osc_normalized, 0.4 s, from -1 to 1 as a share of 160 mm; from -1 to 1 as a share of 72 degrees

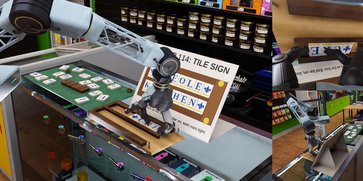R 789 -40 23, -13 11 -99, -71 68 17, 47, tips 0 -38 158, 30 124 158, 0 33 160, -30 123 158. Camera 817 -1238 678, -7 92 -39, 100 8 1

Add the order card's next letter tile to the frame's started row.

[-0.016, 0.005, 0.121, 0.000, 0.000, -0.010, 0.40, 0.000, 0.006, 0.000, 0.000, 0.000, 0.000, 0.000, 0.000, 0.000, 0.000, 0.000, 0.000]
